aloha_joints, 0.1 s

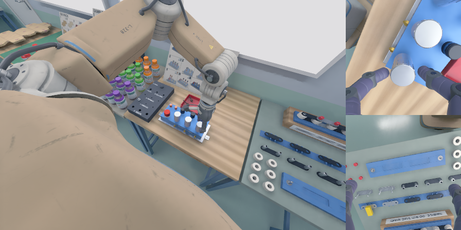R joints 132 3 137 76 52 52 101, 452 -433 275, 0 0 -100, 0 100 0, 126, tips 0 -74 146, 0 74 147. L joints 103 14 -123 102 -59 6 41, 370 163 71, 0 0 -100, 71 71 0, 40, tips 0 29 146, 0 -28 147. Torso joints 607. Base. Head 44 55. Camera 69 49 576, 41 40 -82, 70 -72 0
[1.792, 0.247, -2.143, 1.773, -1.026, 0.104, 0.707, 0.32, 0.000, 0.029, 0.146, 0.000, -0.028, 0.147, 2.308, 0.046, 2.383, 1.324, 0.909, 0.900, 1.772, 1.00, 0.000, -0.074, 0.146, 0.000, 0.074, 0.147, 0.607, 0.000, 0.000, 0.000, 0.769, 0.962]

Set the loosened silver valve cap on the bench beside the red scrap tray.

[1.829, 0.215, -2.218, 1.779, -0.949, 0.125, 0.255, 0.32, 0.000, 0.029, 0.146, 0.000, -0.028, 0.146, 2.301, 0.043, 2.381, 1.329, 0.907, 0.890, 1.768, 1.00, 0.000, -0.074, 0.146, 0.000, 0.074, 0.147, 0.611, 0.000, 0.000, 0.000, 0.769, 0.961]
